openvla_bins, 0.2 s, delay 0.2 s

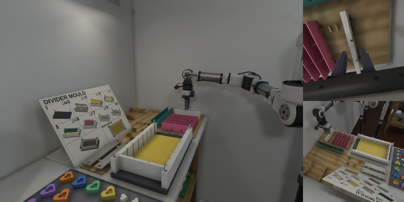R 243 43 1130, 2 97 24, 42 -23 88, 30. Base. Camera 397, -3 -97 -24

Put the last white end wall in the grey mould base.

129 140 131 128 128 128 77 128 128 128
